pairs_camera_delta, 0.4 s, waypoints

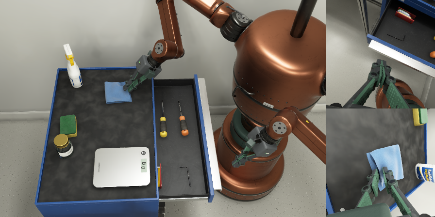R -156 -97 1590, -62 56 55, -76 -23 -61, 14. L 286 210 1343, -44 60 66, -23 -79 57, 0. Camera 1369, 2 -59 -81

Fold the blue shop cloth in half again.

R: position x=+21 y=-9 z=-5 rotation rx=+1.8 ry=+7.0 rz=-5.1 | L: position x=+0 y=+0 z=+0 grip=+1
